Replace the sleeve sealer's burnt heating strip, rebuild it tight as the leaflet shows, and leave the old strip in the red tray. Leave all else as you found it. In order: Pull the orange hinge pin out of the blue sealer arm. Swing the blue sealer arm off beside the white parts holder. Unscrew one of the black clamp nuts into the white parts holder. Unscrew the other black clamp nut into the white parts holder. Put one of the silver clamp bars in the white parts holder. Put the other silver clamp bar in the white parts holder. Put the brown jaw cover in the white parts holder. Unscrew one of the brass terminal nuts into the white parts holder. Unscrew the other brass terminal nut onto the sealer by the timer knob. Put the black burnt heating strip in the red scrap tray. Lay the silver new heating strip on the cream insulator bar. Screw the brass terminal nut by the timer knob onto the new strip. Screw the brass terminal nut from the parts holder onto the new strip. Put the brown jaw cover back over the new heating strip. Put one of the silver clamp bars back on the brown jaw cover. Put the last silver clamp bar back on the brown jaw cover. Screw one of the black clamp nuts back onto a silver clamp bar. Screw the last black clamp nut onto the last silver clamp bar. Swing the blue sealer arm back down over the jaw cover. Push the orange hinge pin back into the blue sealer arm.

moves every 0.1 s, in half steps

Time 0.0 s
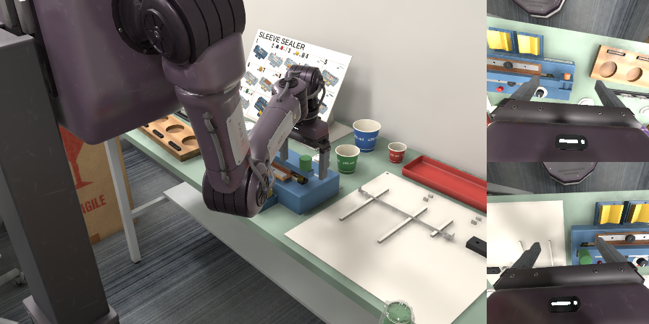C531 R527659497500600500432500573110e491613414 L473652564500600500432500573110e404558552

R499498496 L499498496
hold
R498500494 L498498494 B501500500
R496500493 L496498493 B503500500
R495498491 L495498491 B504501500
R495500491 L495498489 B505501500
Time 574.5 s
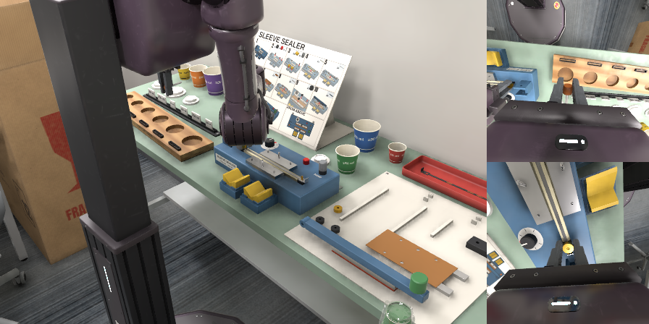C531 R491678560501600499411500455021e495613471 L437645586500600500436500577017e372545603

R499500498500498500500
hold
hold
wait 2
R501496498
R501494498500502500500
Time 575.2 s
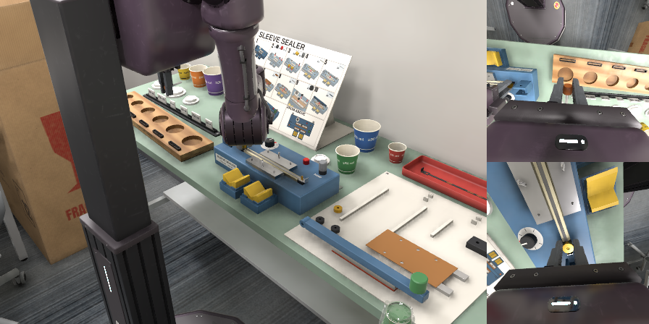C531 R491678560501600499411500454021e495614471 L437645586500600500436500577017e371545603

R501494498500504500500
hold
hold
R501498496500500500500 L501494496
hold
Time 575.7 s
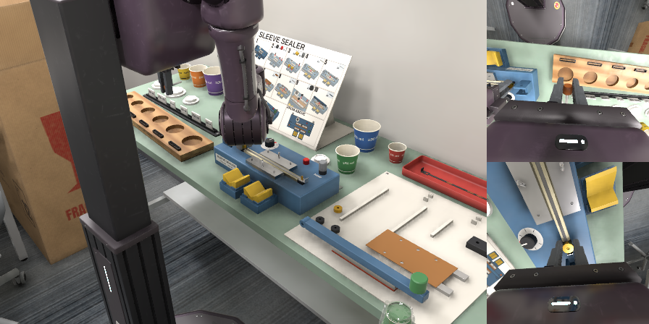C531 R491678560501600499411500455021e495614471 L437644586500600500436500577017e371545603

hold
hold
R499498498 L499494498
hold
hold
hold
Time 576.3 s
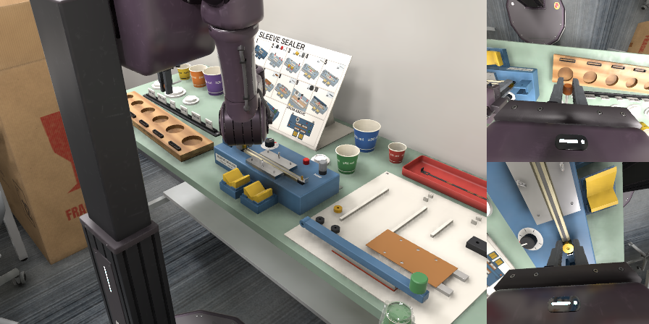C531 R491678560501600499411500455021e495613472 L437644586500600500436500577017e371545603

R501498498500500500515
R501498498500500500508
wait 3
R499500496
hold
hold
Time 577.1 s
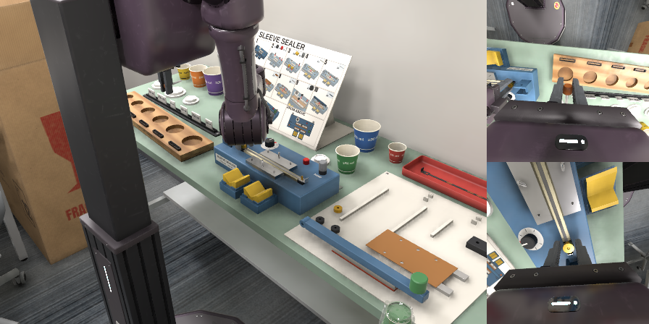C531 R491678560501600499411500455029e495613472 L437644586500600500436500577017e371545603

hold
hold
R499498496
R499490496502502499500
hold
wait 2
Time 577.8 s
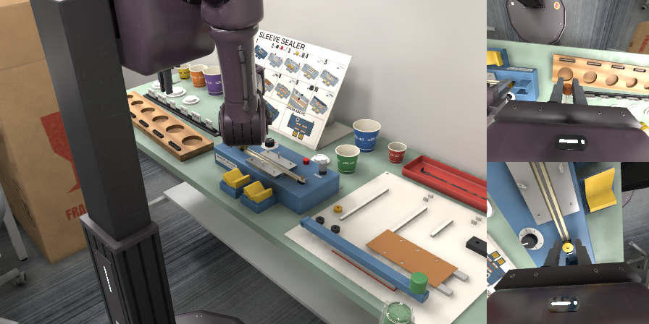C531 R491677559501600499411501455029e495614471 L437644586500600500436500577017e371545603

hold
hold
Re495500497
R501498498
R499496496
R499490498
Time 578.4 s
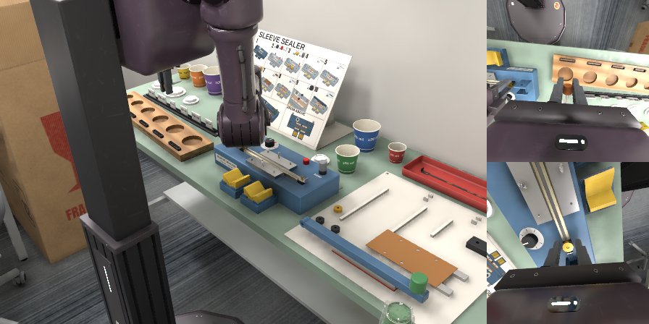C531 R491676559501600499410500455029e494614470 L437644586500600500436500577017e371545603

R499482498
R501470496
R502462493500498500500
R515466481500490500500
R527474465500482500500e495502468
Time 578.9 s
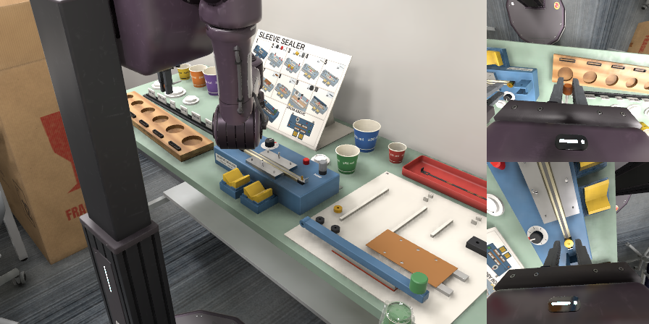C531 R494668557501600499413500451029e492614468 L436644586500600500436500577017e371545603

R541484450500476500500 L501498496
R549492441500472500500
R557496439500478500500
R557498441500488500500
R556498443
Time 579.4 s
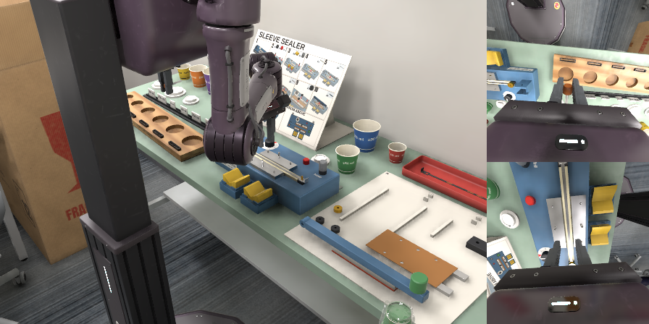C531 R508666542500600500423500436029e489614455 L437644586500600500436500577017e371545603

R555498446
R557498445
R557500445
R556500443
R558500443
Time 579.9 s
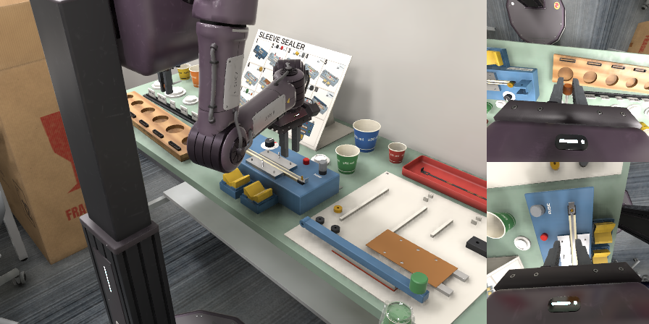C531 R522666529500600500423500436029e483613449 L437644586500600500436500577017e371545603

R558500443
R554500444
R554498444
R554498444
R556500443
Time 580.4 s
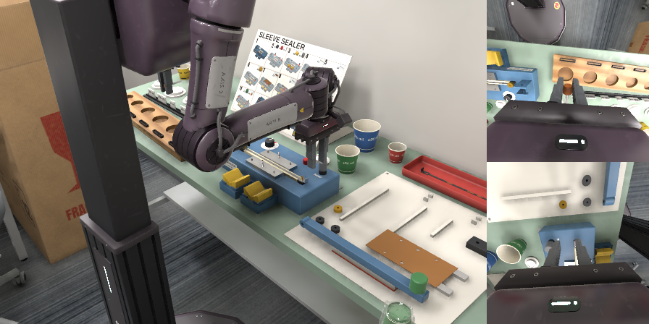C531 R539666512500600500423500436029e476612450 L437644586500600500436500577017e371545603

R557504445
R551522453
R541544463
R524554476
R511552488
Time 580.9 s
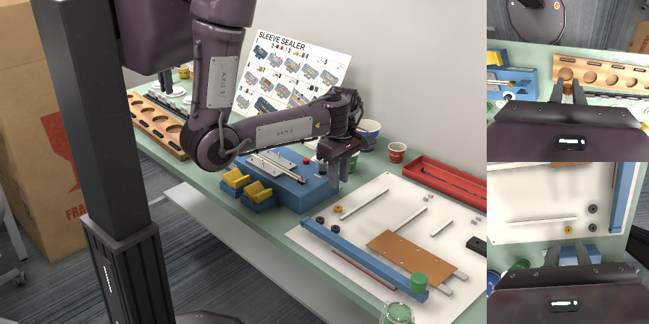C531 R550676503500600500423500436029e479613451 L437644586500600500436500577017e371545603

R503542495
R501532496
R499524498
R498516499
R499506498500498500500
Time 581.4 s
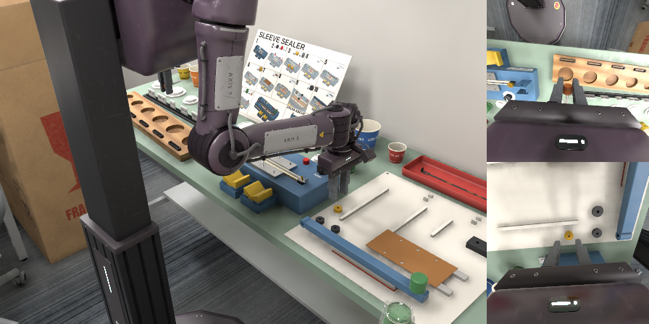C531 R550684503501600500423500436029e483613447 L437644586500600500436500577017e371545603

hold
R499500498
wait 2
R499502496
R501506496
R499508496
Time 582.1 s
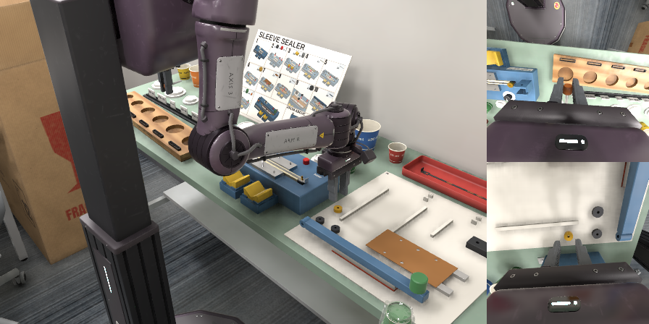C531 R550684502500600499424500435029e484613446 L437644586500600500436500577017e371545603

R499508498
R499510496
R499510496
R497510497
R498510499
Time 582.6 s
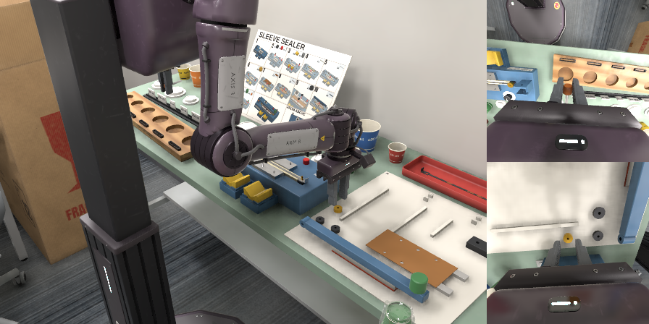C531 R550687502501600499424500435029e485612445 L437644586500600500436500577017e371545603

R499512496
R499510496
R499510498
R499510498
R499510498
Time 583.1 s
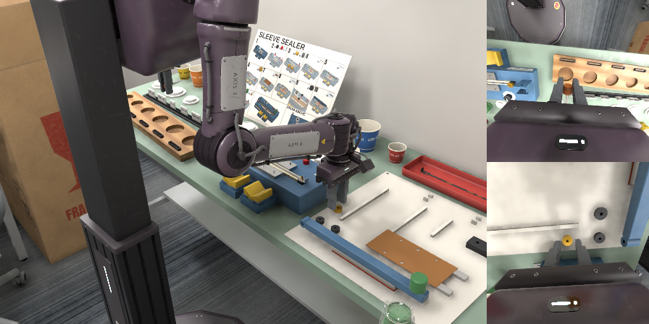C531 R549690502500600499424500435029e486612444 L437644586500600500436500577017e371545603

R499510498
R499510498
R499510498
R499506498
R499502498
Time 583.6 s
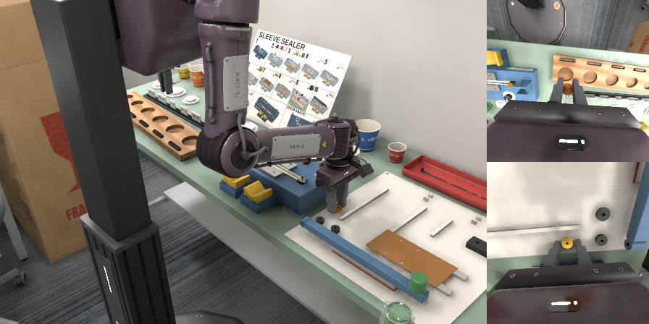C531 R549693502500600499424500435029e487612444 L437644586500600500436500577017e371545603

hold
R499500498
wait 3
R499500498
R499504498
hold
hold
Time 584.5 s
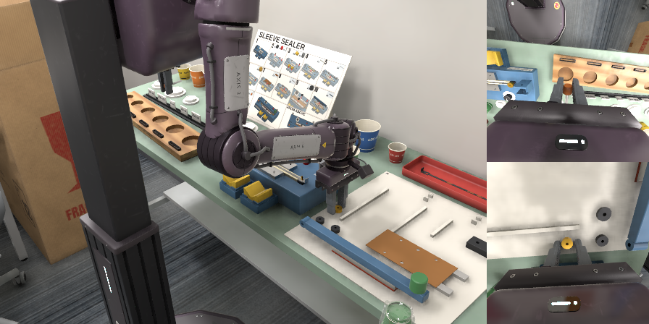C531 R549694502501600499424500435029e488612444 L437644586500600500436500577017e371545603

hold
R499500498500500500471
hold
hold
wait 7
R500490500
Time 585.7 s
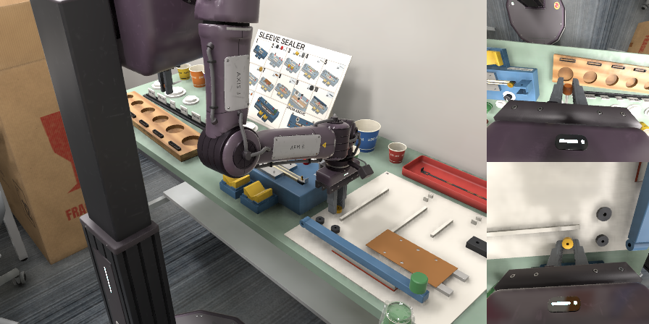C531 R549694502501600499424500435021e488612444 L437644586500600500436500577017e371545603

R500482500
R499474498
R499464498
R499454498
R498448501
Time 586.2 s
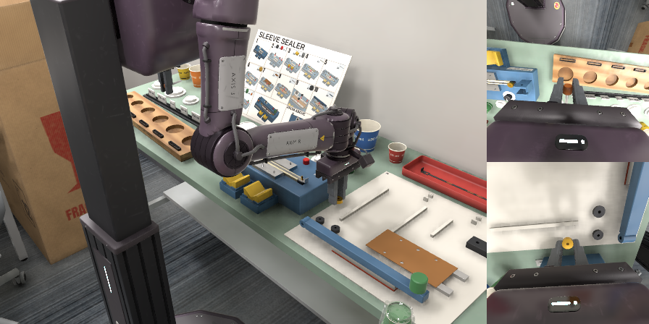C531 R549685503501600500424500435021e484612445 L437644586500600500436500577017e371545603

R492442502500492500500
R483440507500480500500
R466448519500462500500
R452460529500448500500
R443476534498442501500
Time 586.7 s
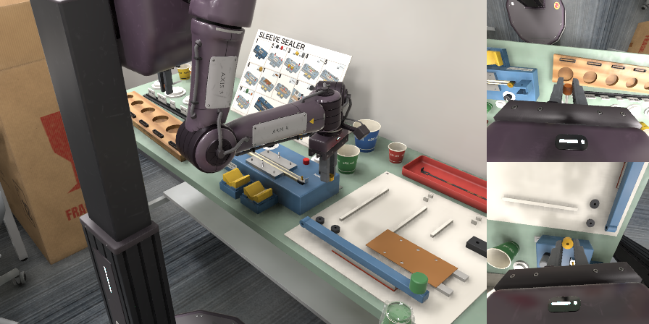C531 R544672506501600500439501421021e477612449 L437644586500600500436500577017e371545603

R443490534499444502500
R448498528501450502500
R456500522502460501500
R466504512501472502500
R475508508500480500500
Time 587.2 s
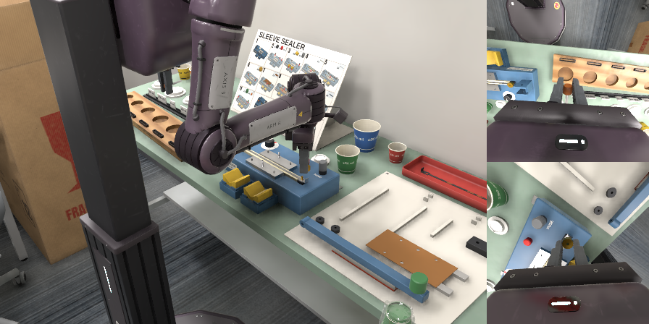C531 R529670515501600499483500401021e477612447 L437644586500600500436500577017e371545603

R487512504500488500500
R498512501
hold
hold
hold
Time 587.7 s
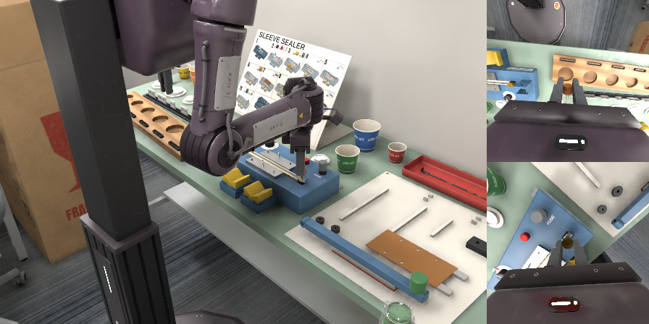C531 R527673516500600499488499401021e480612445 L437644586500600500436500577017e371545603

hold
R499502496
R499504498
R499506498
R499506498
R499504498
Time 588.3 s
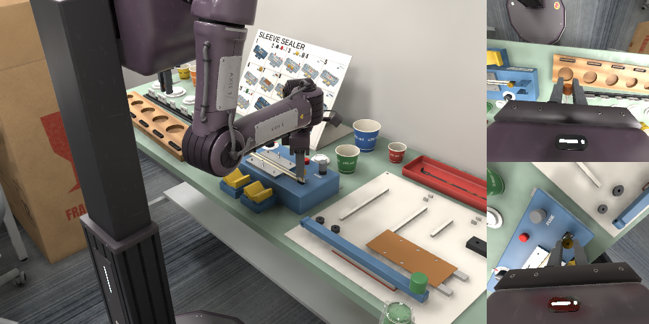C531 R527674516501600499488499401021e481612444 L437644586500600500436500577017e371545603

R499504498
R499506496
R499506496
R499504498
R499504498
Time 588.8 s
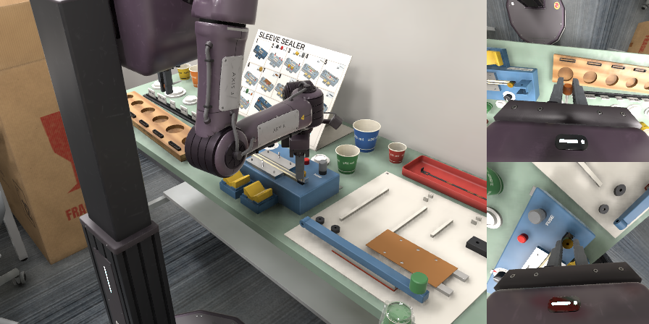C531 R527675516501600499488499401021e483612443 L437644586500600500436500577017e371545603

R499506496
R499506496
R499504496
R499504496
R499504498
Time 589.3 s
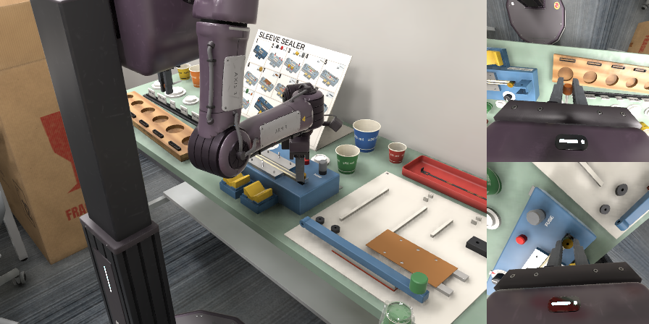C531 R527677516501600500488500401021e484612442 L437644586500600500436500577017e371545603

R499498498
R499496496
hold
hold
hold
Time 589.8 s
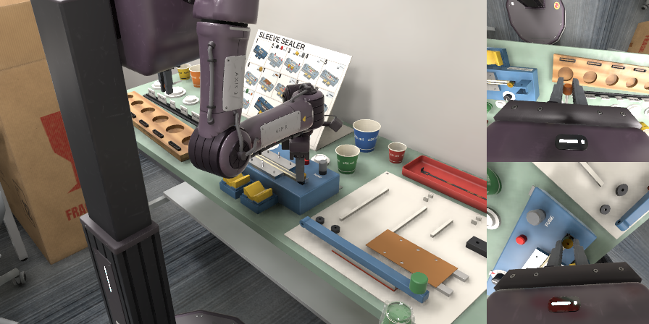C531 R527677516501600499488499401021e484612442 L437644586500600500436500577017e371545603

hold
R499498498500514500500
R501498498500530500500
R501500498502542499500
R502500499502550499500
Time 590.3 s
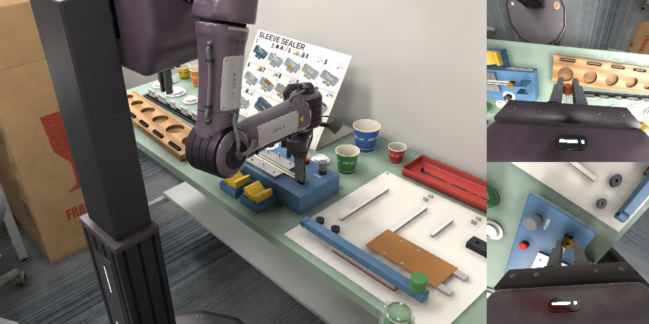C531 R527676516501600500469500405021e483611442 L437644586500600500436500577017e371545603

R501498498500554500500
R501498498500554500500
R500500500500554500500
R501500498500554500500
R501500498500554500500
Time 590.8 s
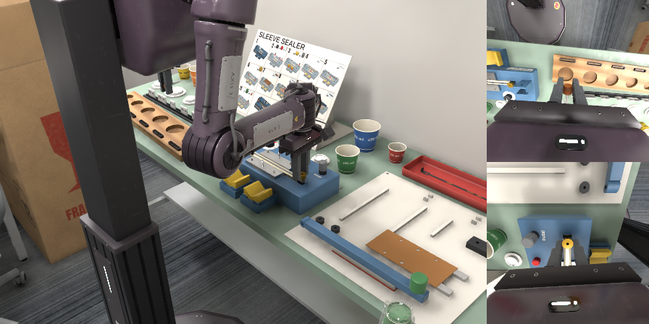C531 R528676516500600500426500433021e481611441 L437644586500600500436500577017e371545603

R501500498499554498500
R501500498499554498500
R501500498500552500500
R501500498500552500500
R501500496500552500500
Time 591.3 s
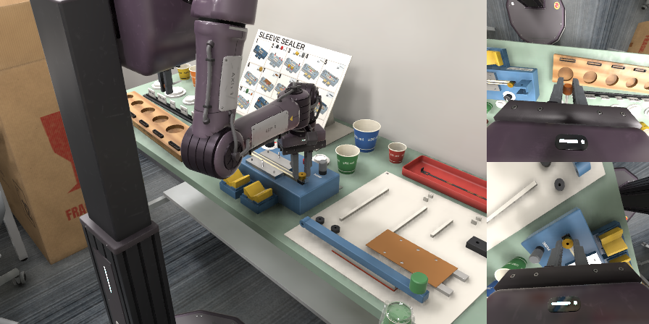C531 R528677517501600499402501479021e481611441 L437644586500600500436500577017e371545603

R501500496500544500500
R501500496500534500500
R501500496500520500500
hold
hold
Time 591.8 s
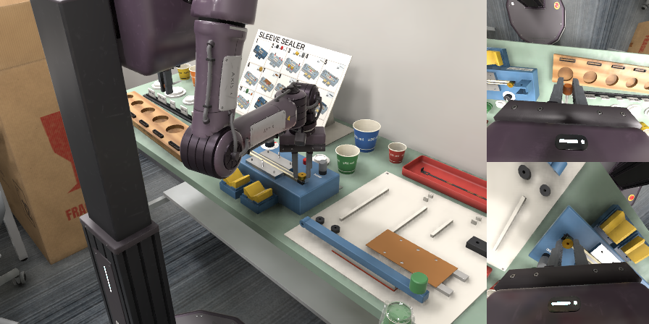C531 R529677517501600499400501506021e481611440 L437644586500600500436500577017e371545603

R499500496500498500515
R499500496500498500508
hold
hold
hold
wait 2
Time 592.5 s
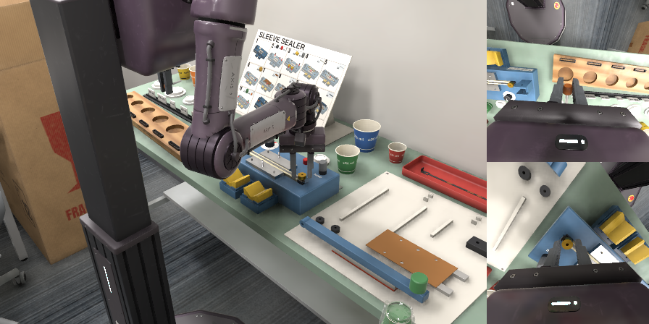C531 R528677516501600499400501505029e481611440 L437644586500600500436500577017e371545603

hold
R499500498500476500500
R498500499500450500500
R498498499500428500500
R497498497500414500500
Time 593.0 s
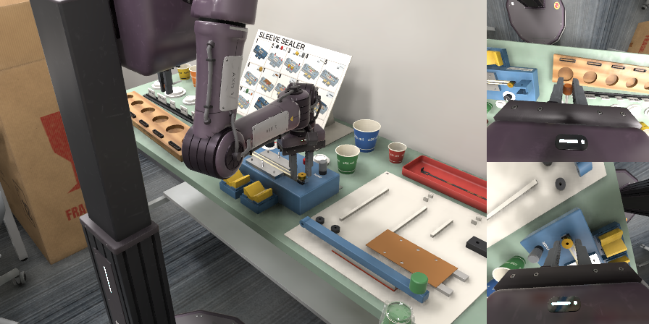C531 R528677517501600499407501463029e481611440 L437644586500600500436500577017e371545603

R496500495500408500500
R498500494501408502500
R498500494501408502500
R496500493500410500500
R498500492500422500500
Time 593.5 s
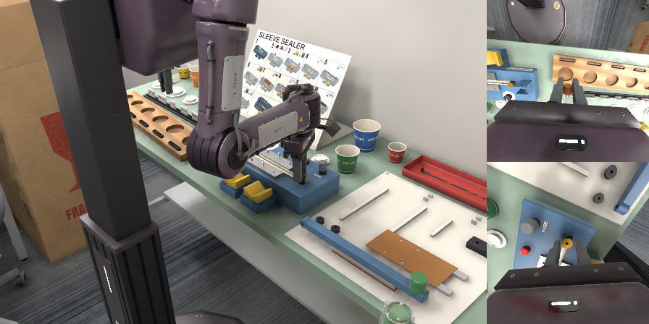C531 R527677516501600500468500405029e483611441 L437644586500600500436500577017e371545603

R498500494500442500500
R499500498500468500500
hold
hold
R499500496
